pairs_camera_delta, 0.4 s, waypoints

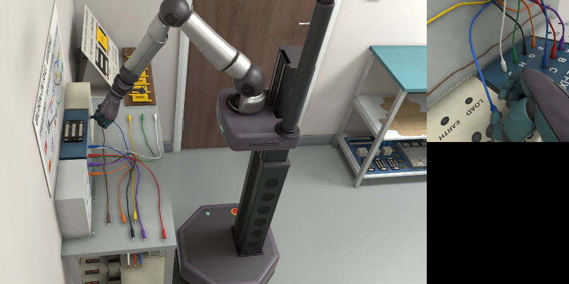R -461 -98 1731, -80 24 56, 9 95 -29, 12, tips 17 27 107, 17 65 107, 6 43 74, -10 40 65, -21 39 60. Base. Camera 1295, 11 -72 -68

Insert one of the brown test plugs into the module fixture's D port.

position x=+38 y=+46 z=-73 rotation rx=-16.2 ry=+21.2 rz=+4.9 grip=-2 thumb thumb_x=+0 thumb_y=+1 thumb_z=+0 index index_x=+0 index_y=+0 index_z=+0 middle middle_x=+0 middle_y=+0 middle_z=+0 ring ring_x=+0 ring_y=+1 ring_z=+0 little little_x=+0 little_y=+0 little_z=+0 | base forward=+0 left=+0 turn_left=+0.0
